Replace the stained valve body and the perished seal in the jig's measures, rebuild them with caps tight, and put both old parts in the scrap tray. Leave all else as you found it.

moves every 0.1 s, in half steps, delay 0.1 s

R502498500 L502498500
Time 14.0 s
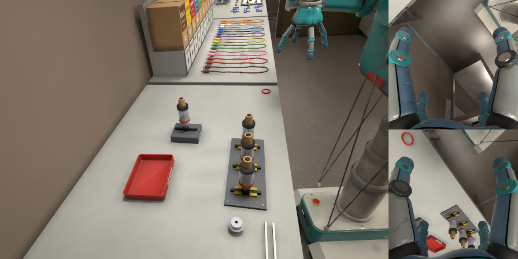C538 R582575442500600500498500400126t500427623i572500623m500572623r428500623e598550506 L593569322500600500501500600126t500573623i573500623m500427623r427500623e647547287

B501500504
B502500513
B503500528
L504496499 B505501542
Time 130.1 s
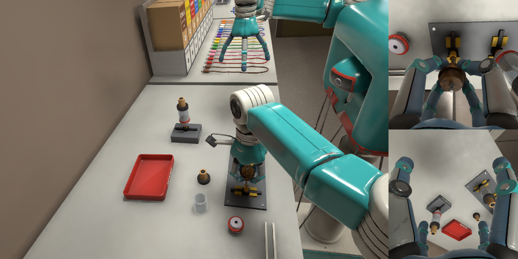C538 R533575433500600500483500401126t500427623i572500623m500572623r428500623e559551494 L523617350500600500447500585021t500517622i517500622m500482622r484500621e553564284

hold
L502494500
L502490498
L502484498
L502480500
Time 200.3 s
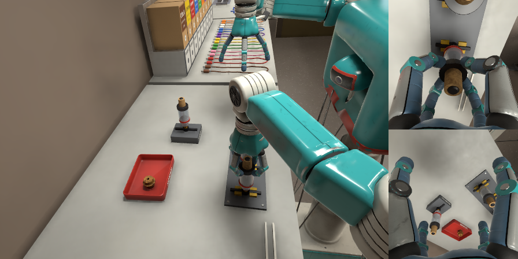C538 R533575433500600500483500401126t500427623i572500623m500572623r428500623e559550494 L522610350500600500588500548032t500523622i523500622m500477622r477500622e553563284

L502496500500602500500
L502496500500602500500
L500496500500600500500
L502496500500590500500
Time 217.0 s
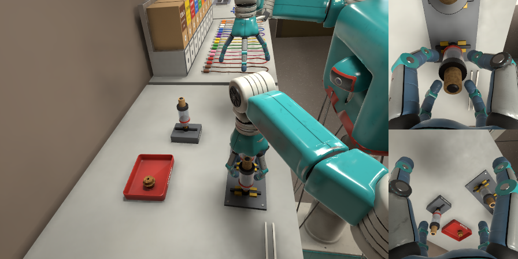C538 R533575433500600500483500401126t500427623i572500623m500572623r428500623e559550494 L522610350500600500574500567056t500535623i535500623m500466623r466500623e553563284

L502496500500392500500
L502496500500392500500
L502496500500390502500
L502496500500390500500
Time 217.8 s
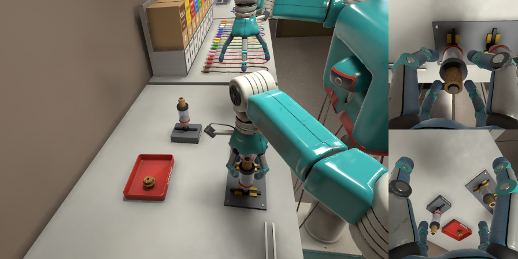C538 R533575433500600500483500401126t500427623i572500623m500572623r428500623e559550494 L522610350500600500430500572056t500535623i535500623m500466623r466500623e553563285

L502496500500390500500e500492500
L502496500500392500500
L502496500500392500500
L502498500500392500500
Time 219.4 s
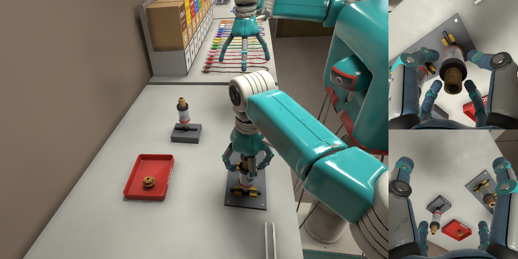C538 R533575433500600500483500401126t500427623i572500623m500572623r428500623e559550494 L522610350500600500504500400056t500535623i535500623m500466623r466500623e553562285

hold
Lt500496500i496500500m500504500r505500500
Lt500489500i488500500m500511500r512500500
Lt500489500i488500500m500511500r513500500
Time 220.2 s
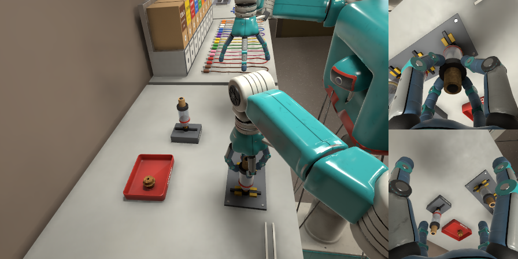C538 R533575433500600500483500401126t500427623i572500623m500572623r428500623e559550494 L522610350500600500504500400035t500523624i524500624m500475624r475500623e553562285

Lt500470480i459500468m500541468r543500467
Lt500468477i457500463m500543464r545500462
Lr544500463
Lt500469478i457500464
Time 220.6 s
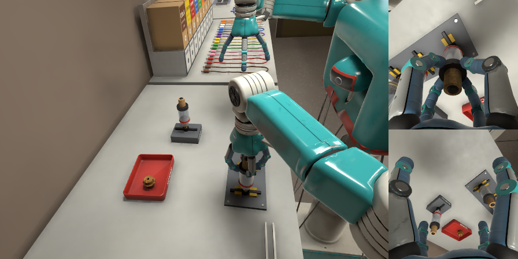C538 R533575433500600500483500401126t500427623i572500623m500572623r428500623e559550494 L522610350500600500504500400031t500521622i522500622m500477622r478500622e553562285

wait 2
L502496500500512500500
L502496498500524500500
L502496498500536500500
L502494500500548500500
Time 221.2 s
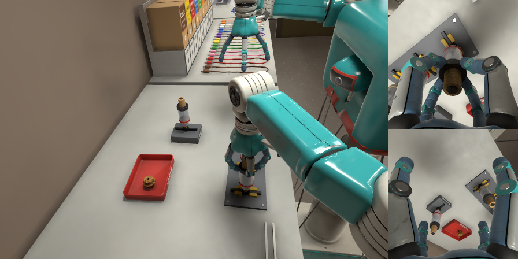C538 R533575433500600500483500401126t500427623i572500623m500572623r428500623e559550494 L522610350500600500492500400031t500521622i522500622m500477622r478500622e553563284

L502494500500554500500
L502494500500554500500
L502496500500552500500
L502496500500552500500
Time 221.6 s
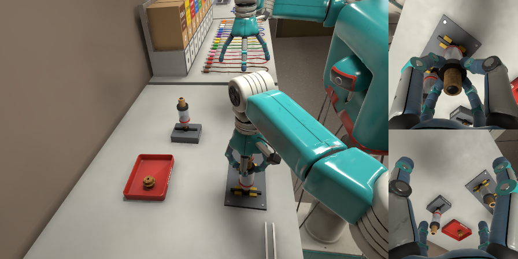C538 R533575433500600500483500401126t500427623i572500623m500572623r428500623e559550494 L522610350500600500454500411031t500521622i522500622m500477622r478500622e553563285

L502496500500542500500
L502496500500530500500e500492500
L502496500500516500500
hold
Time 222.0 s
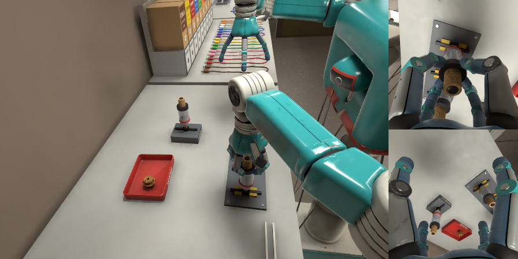C538 R533575433500600500483500401126t500427623i572500623m500572623r428500623e559550494 L522610350501600500432500427031t500521622i522500622m500477622r478500622e553562285

hold
hold
L502496498500512500500
L502496498500524500500
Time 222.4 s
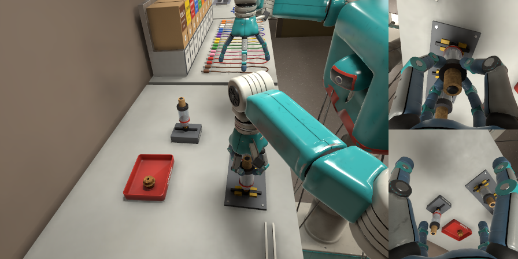C538 R533575433500600500483500401126t500427623i572500623m500572623r428500623e559550494 L522610350501600500429500430031t500521622i522500622m500477622r478500622e553562285

L502496500500538500500
L502496500500548502500
L502496500500552502500
L502494500500554500500
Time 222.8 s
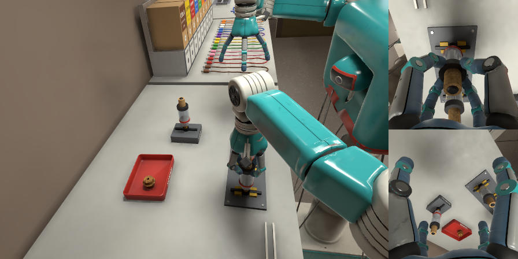C538 R533575433500600500483500401126t500427623i572500623m500572623r428500623e559550494 L522610350500600500410500456031t500521622i522500622m500477622r478500622e553562285

L502494500500554500500
L502494498500552500500
L502496498500542500500
L502496498500530500500
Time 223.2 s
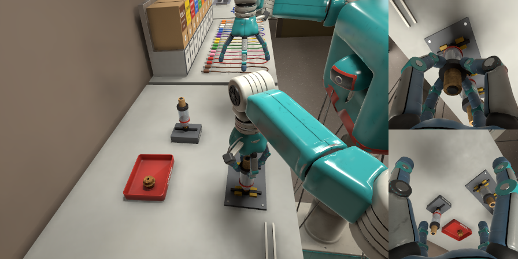C538 R533575433500600500483500401126t500427623i572500623m500572623r428500623e559550494 L522610350500600500400500492031t500521622i522500622m500477622r478500622e553562285

L502496498500516500500
hold
hold
L502496500500512502500
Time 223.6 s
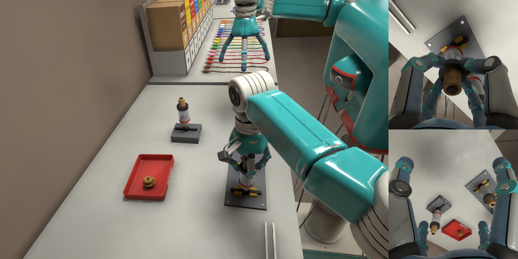C538 R533575433500600500483500401126t500427623i572500623m500572623r428500623e559550494 L522610350500600500400500499031t500521622i522500622m500477622r478500622e553562285

L502496500500524502500
L502496498500538500500
L502496498500548500500
L502494500498552500500
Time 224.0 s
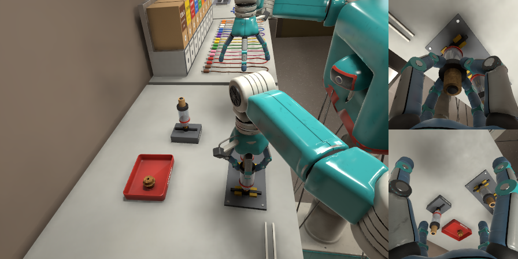C538 R533575433500600500483500401126t500427623i572500623m500572623r428500623e559550494 L522610350500600500403500525031t500521622i522500622m500477622r478500622e553562284

L502494500498554500500
L502494500500554500500
L502496498500552500500
L502496498500542502500
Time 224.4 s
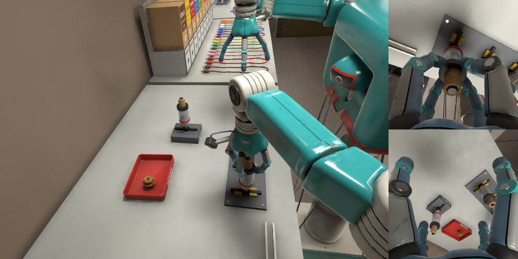C538 R533575433500600500483500401126t500427623i572500623m500572623r428500623e559550494 L522610350500600500420500560031t500521622i522500622m500477622r478500622e553563285

L502496500500530502500
L502496500500516500500i457499465m499543464r544499464
hold
hold
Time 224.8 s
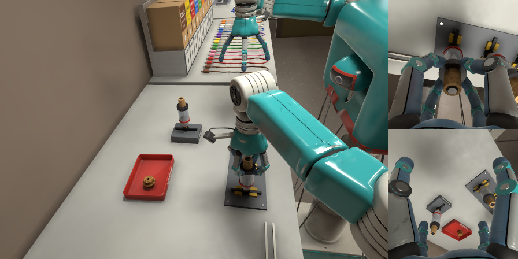C538 R533575433500600500483500401126t500427623i572500623m500572623r428500623e559550494 L522610350500600500429500571031t500521622i522500622m500477622r478500622e553563285

L500496500500512500500
L500496500500524500500
L502496500500538500500
L502496500500548502500i457499465m499543464r543499464
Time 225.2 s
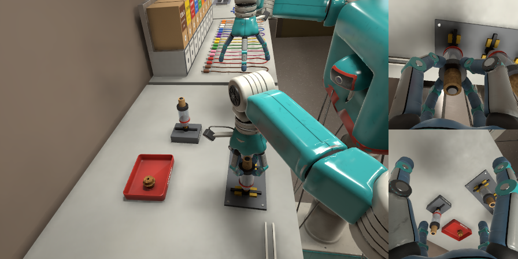C538 R533575433500600500483500401126t500427623i572500623m500572623r428500623e559550494 L522610350500600500442500582031t500521622i522500622m500477622r478500622e553563285

L502498500500552502500i457499465m499543464r543499464
L502498500500554500500i457499465m499543464r543499464
L502496500500554500500i457499465m499543464r543499464
L502494498500552500500i457499465m499543464r543499464
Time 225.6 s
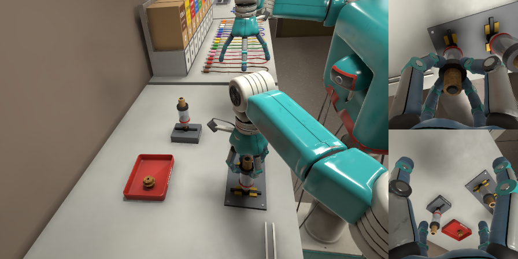C538 R533575433500600500483500401126t500427623i572500623m500572623r428500623e559550494 L522610350500600500478500598031t500521622i522500622m500477622r478500622e553563285

L502496498500542502500i457499465m499543464r544499464
L502496498500532502500i457499465m499543464r543499464
L502496500500518500500i457499465m499543464r543499464
Li457499465m499543464r543499464
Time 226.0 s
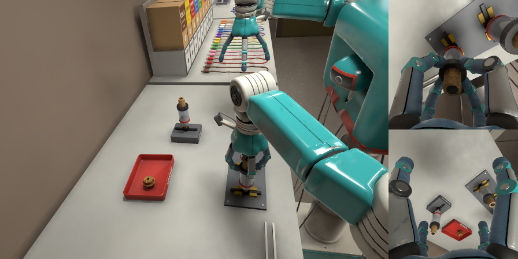C538 R533575433500600500483500401126t500427623i572500623m500572623r428500623e559550494 L522610350500600500502500600031t500521622i522500622m500477622r478500622e553563285

Li457499465m499543464r543499464
Li457499465m499543464r543499464
L500496498500502500500i457499465m499543464r543499464
L502496498500512500500i457498465m499543464r543498465
L502496498500524502500i457498465m499543464r543498465
L502496498500538502500i457498465m499543464r543498465
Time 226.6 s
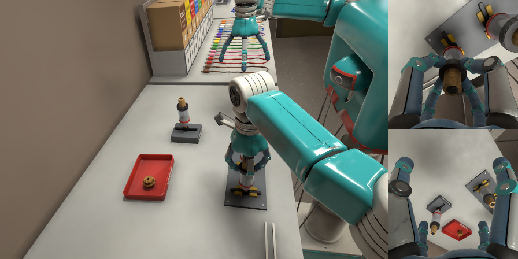C538 R533575433500600500483500401126t500427623i572500623m500572623r428500623e559550494 L522610350500600500508500600031t500521622i522500622m500477622r478500622e553563284

L502496498500548500500i457498465m499543464r543498465
L502496498500554500500i457498465m499543464r543498465
L502496500500554500500i457498465m499543464r543498465
L502496500500554500500i457498465m499543464r543498465
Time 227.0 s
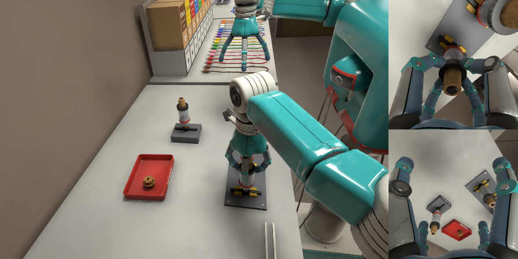C538 R533575433500600500483500401126t500427623i572500623m500572623r428500623e559550494 L522610350500600500542500591031t500521622i522500622m500477622r478500622e554563284

L502496500500554500500i457498465m499543463r543498464
L502496500500544500500i457498465m499543463r543498464
L502494500500532500500i457498465m499543464r543498465
L502494500500518502500i457498465m499543464r543498465
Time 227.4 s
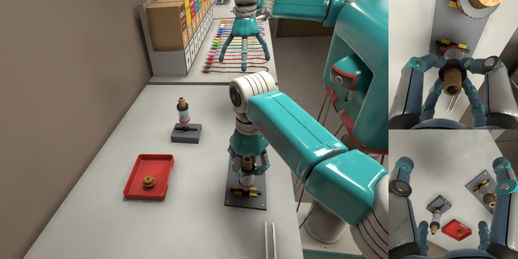C538 R533575433500600500483500401126t500427623i572500623m500572623r428500623e559550494 L522610350500600500570499572031t500521622i522500622m500477622r478500622e553563284

L502494500500508502500i457498465m499543464r543498465
Li457498465m499543463r543498464
Lt500470479i457498465m499543463r543498464
Li457498465m499543463r543498464
Li457498465m499543464r543498465
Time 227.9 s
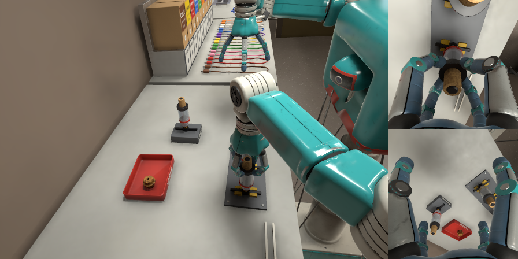C538 R533575433500600500483500401126t500427623i572500623m500572623r428500623e559550494 L522610350500600500573500568031t500521622i522500622m500477622r478500622e553563284

Li457498465m499543464r543498465
Li457498465m499543463r543498464
Li457498465m499543463r543498464
Li457498465m499543463r543498464
Li457498465m499543463r543498464
Li457498465m499543463r543498464
L502494500500506500500i457498465m499543463r543498464
L502494500500516500500i457498465m499543463r543498464
L500494500500522500500i458498465m499543463r543498464
L500494498500524500500i458498465m499543463r543498464
L502494498500518500500i458498465m499543463r543498464
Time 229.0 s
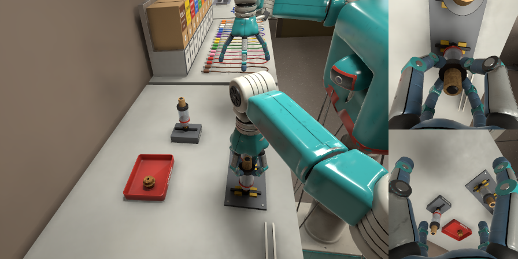C538 R533575433500600500483500401126t500427623i572500623m500572623r428500623e559550494 L522610350500600500580500560031t500521622i522500622m500477622r478500622e553563284

Li458498465m499543463r543498464
L502494500i458498465m499543463r543498464
Li458498465m499543463r543498464
L502494500500504502500i458498465m499543463r543498464
Li458498465m499543463r543498464
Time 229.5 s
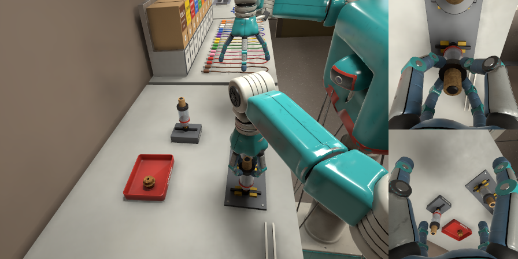C538 R533575433500600500483500401126t500427623i572500623m500572623r428500623e559550494 L522610350500600500583500556031t500521622i522500622m500477622r478500622e553563284

Li458498465m499543462r543498464
L502494500500506500500i458498465m499543462r543498464
L502494500500516500500i458498465m499543462r543498464
L502494500500522500500i458498465m499543462r543498464
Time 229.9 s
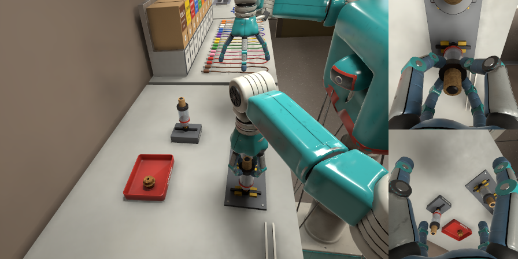C538 R533575433500600500483500401126t500427623i572500623m500572623r428500623e559550494 L522610350500600500585500552031t500521622i522500622m500477622r478500622e553563284

L502494502500524500500i458498465m499543462r543498464
L502494502500520500500i458498465m499543462r543498464
Li458498465m499543463r544498464
L502494500i458498465m499543463r544498464
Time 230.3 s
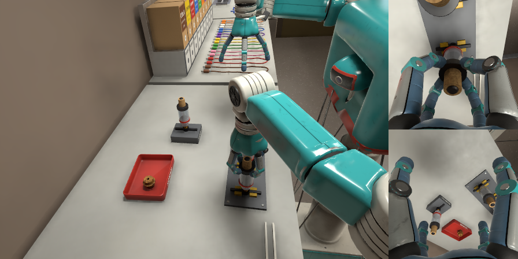C538 R533575433500600500483500401126t500427623i572500623m500572623r428500623e559550494 L522610350500600500591499542031t500521622i522500622m500477622r478500622e553564285

Li458498465m499543462r543498464
Li458498465m499543462r543498464
L502494500500508502500i458498465m499543462r543498464
L502494500500520502500i458498465m499543462r543498464
L502494500500528500500i458498465m499543462r543498464
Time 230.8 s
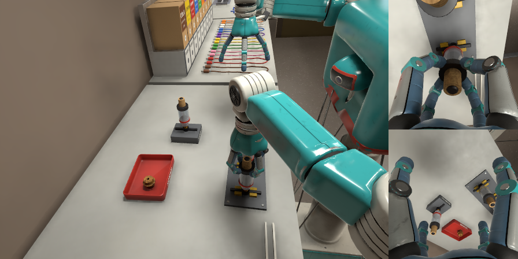C538 R533575433500600500483500401126t500427623i572500623m500572623r428500623e559550494 L522610350500600500593500537031t500521622i522500622m500477622r478500622e553564285

L504494499500530500500i458498465m499543462r543498464
L504494499500530500500i458498465m499543462r543498464
L502494500500530500500i458498465m499543462r543498464
L502494500500524500500i458498465m499543462r543498464
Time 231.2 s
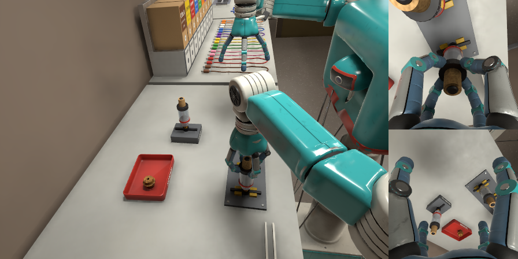C538 R533575433500600500483500401126t500427623i572500623m500572623r428500623e559550494 L522610350500600500598500518031t500521622i522500622m500477622r478500622e553564285

Li458498465m499543462r543498464
Li458498465m499543462r543498464
Li458498465m499543462r543498464
Li458498465m499543462r543498464
L502494500500512500500i458498465m499543462r543498464
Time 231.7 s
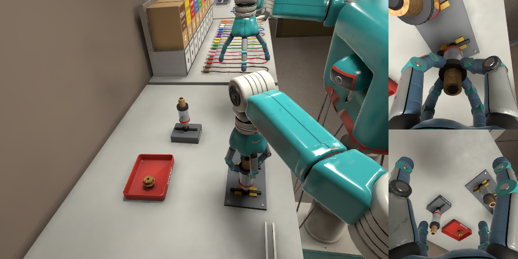C538 R533575433500600500483500401126t500427623i572500623m500572623r428500623e559550494 L522610350500600500599500514031t500521622i522500622m500477622r478500622e553564285

L502494500500522500500i458498465m499543462r543498464
L502494500502528500500i458498465m499543462r543498464
L502494500502530500500i458498465m499543462r543498464
L502494500500532502500i458498465m499543462r543498464
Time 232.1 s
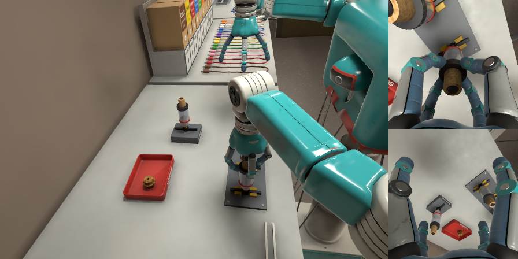C538 R533575433500600500483500401126t500427623i572500623m500572623r428500623e559550494 L522610350501600501600499499031t500521622i522500622m500477622r478500622e553564285

L502496500500532502500i458498465m499543462r543498464
L502496500500526500500i458498465m499543462r543498464
Li458498465m499543462r543498464
L502496500500508500500i458498465m499543462r543498464
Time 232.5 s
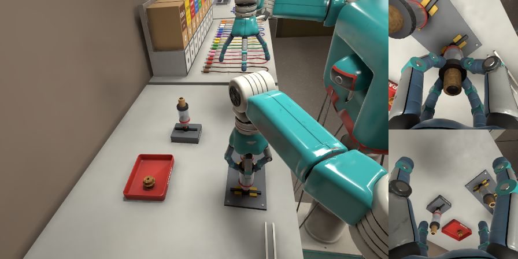C538 R533575433500600500483500401126t500427623i572500623m500572623r428500623e559550494 L522610350500600500599500485031t500521622i522500622m500477622r478500622e553564285

Li458498465m499543462r543498464
Li458498465m499543462r543498464
Li458498465m499543462r543498464
Li458498465m499543462r543498464
Li458498465m499543462r543498464
Li458498466m499543462r543498465
Li458498466m499543462r543498465
Li458498466m499543462r544498465
Li458498466m499543462r544498465
Lt500476486i465498477m499537474r536498476
Lt500491496i486499494m499515494r514499494
Lt500501500i501500500m500499500r499500500
Lt500502500i501500500m500498500r498500500
L502498498t500503500i502500500m500497500r497500500
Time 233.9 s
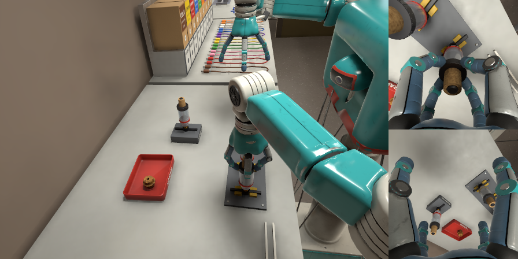C538 R533575433500600500483500401126t500427623i572500623m500572623r428500623e559550494 L522610350500600500599500484035t500524622i525500623m500475623r476500623e553564285

Lt500503500i503500500m500497500r497500500
Lt500509500i510500500m500491500r490500500
Lt500508501i509500500m500493500r491500500
L502496500i506500500r494500500
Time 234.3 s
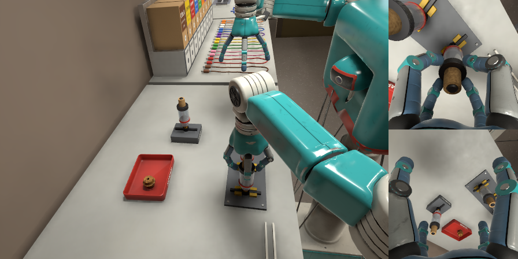C538 R533575433500600500483500401126t500427623i572500623m500572623r428500623e559550494 L522610350500600500598500482048t500530622i530500623m500469623r469500623e553564284

Lm500498500
Lt500501500
Lt500501500
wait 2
R507500505 L502490500
R512504512e505500517 L502484500
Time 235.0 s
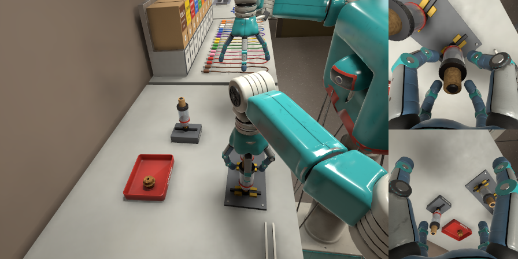C538 R533575433500600500483500401126t500427623i572500623m500572623r428500623e559550494 L522610350500600500598500482055t500534623i534500623m500466623r466500623e553564285

R517508521e511492530 L502476500
R522512528e517484543 L502470498
R527514535e522478550 L500460498500506500500
R530520541500502500500e529476557 L502454502500512500500
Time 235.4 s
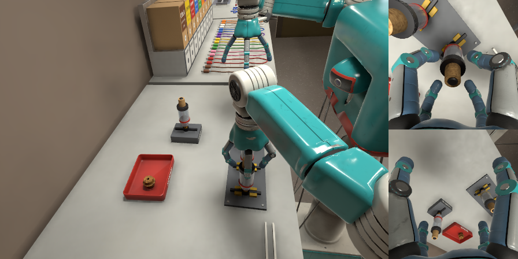C538 R537578438500600500483500401126t500427623i572500623m500572623r428500623e563547503 L522605350500600500598500482055t500534623i534500623m500466623r466500623e553562285

R535528548e536476565 L505454509500522500500
R540530555 L505454517500532500500
R543528560e540504567 L508468536500534500500e480480525
R545528560 L514486551500534500500e474482534
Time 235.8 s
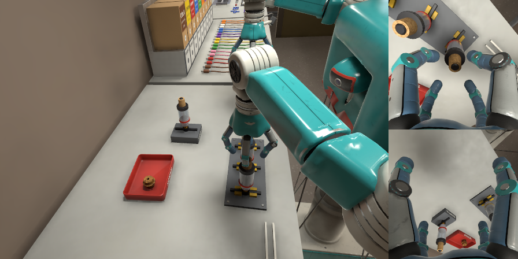C538 R545585449500600500482500402126t500427623i572500623m500572623r428500623e571545517 L523596352500600500593500464055t500534623i534500623m500466623r466500623e550558288

R545528562500502500500 L515496557500536500500
R545530560 L513498557500536500500
R545532558 L511500555500534500500
R547532558 L511496555500534502500
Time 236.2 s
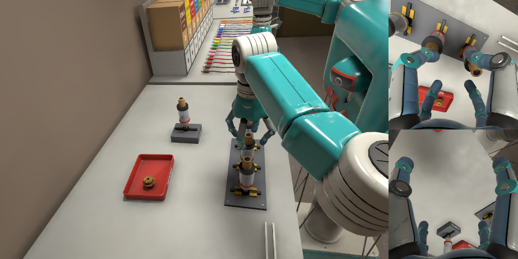C538 R554592462500600500482500402126t500427623i572500623m500572623r428500623e582549530 L525596365501600500581500441055t500534623i534500623m500466623r466500623e544558298

R545530560 L516494553500534500500
R543528562500502500500 L518494554500534500500e483476542
R543532560 L516496553500534500500
R542536555 L515496555502534500500
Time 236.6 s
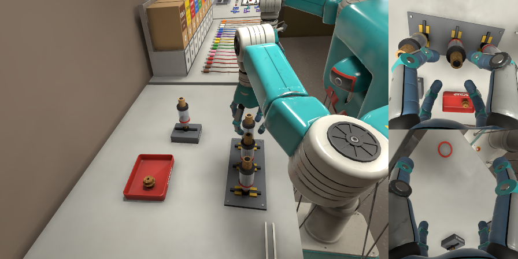C538 R563599475500600500481500402126t500427623i572500623m500572623r428500623e596552542 L528596376500600500563500422055t500534623i534500623m500466623r466500623e539555307

R531542544 L513496555502536500500
R522546528 L510498552500536500500
R512544512500502500500 L510502552500534500500
R506538503 L512508549500532500500
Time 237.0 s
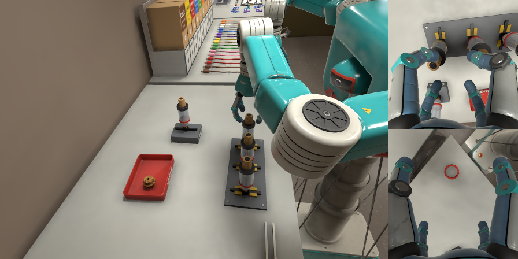C538 R569609483500600500480500402126t500427623i572500623m500572623r428500623e605555546 L531596388501600500540500408055t500534623i534500623m500466623r466500623e535556319

R502528498 L509520530500526500500
R501518496 L504530513502518500500
R501508496 L501532504
L502528500
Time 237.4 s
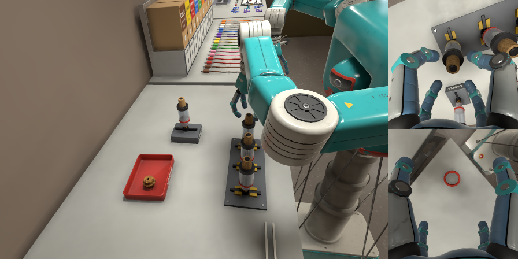C538 R569615483500600500480500402126t500427623i572500623m500572623r428500623e605558546 L532601394501600500524500403055t500534623i534500623m500466623r466500623e534560322

L502520500
L502512500
L500504500500500502500
hold
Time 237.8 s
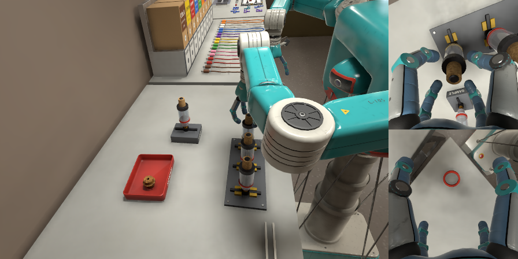C538 R569615483500600500480500402126t500427623i572500623m500572623r428500623e605558546 L532606394501600500524500403055t500534623i534500623m500466623r466500623e534562322

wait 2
L502496498
hold
R502494500
hold
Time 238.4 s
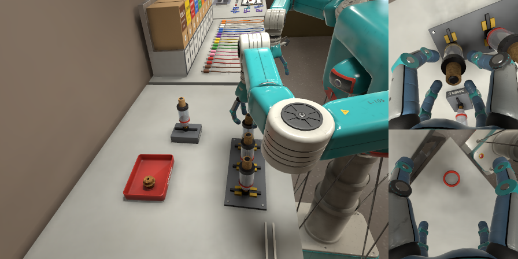C538 R569615483500600500480500402126t500427623i572500623m500572623r428500623e605558546 L532606394500600500524500403055t500534623i534500623m500466623r466500623e534562322

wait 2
L502498500
L504500499
L504504499
L500508498
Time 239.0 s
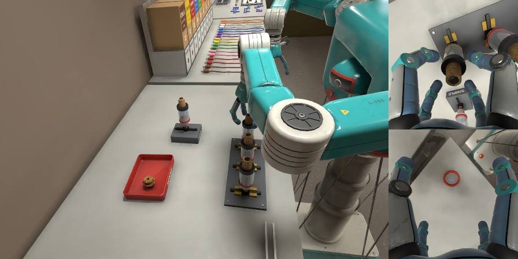C538 R569615483500600500480500402126t500427623i572500623m500572623r428500623e605558546 L532607394500600500524500403055t500534623i534500623m500466623r466500623e534563322

L500510500
L500508500
L502506498
L502502498
